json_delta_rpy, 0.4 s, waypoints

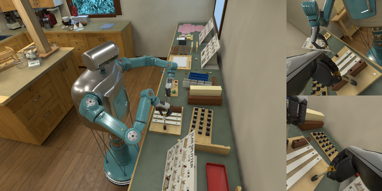R 451 -8 1043, 2 0 -100, 99 15 2, 17, tips 15 29 125, 21 62 125, 4 61 125. L 446 217 1044, 1 0 -100, -1 100 0, 16, tips 15 -29 125, 21 -59 125, 5 -61 125. Base. Camera 586 -816 1893, -25 73 -63, 96 25 -9

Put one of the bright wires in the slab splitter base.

{"right": {"position": {"x": 0.0, "y": 0.0, "z": -2.7}, "rotation": {"roll": 0.0, "pitch": -0.1, "yaw": 0.0}, "grip": 0.03, "thumb": {"thumb_x": 2.3, "thumb_y": 21.6, "thumb_z": -6.8}, "index": {"index_x": -0.8, "index_y": -12.9, "index_z": -4.6}, "middle": {"middle_x": 0.5, "middle_y": -7.7, "middle_z": -3.6}}, "left": {"position": {"x": -0.5, "y": -0.3, "z": -4.0}, "rotation": {"roll": 0.0, "pitch": 0.0, "yaw": -0.2}, "grip": 0.01, "thumb": {"thumb_x": -0.9, "thumb_y": -21.0, "thumb_z": -6.9}, "index": {"index_x": -0.7, "index_y": 10.7, "index_z": -4.0}, "middle": {"middle_x": 0.4, "middle_y": 8.9, "middle_z": -3.7}}}
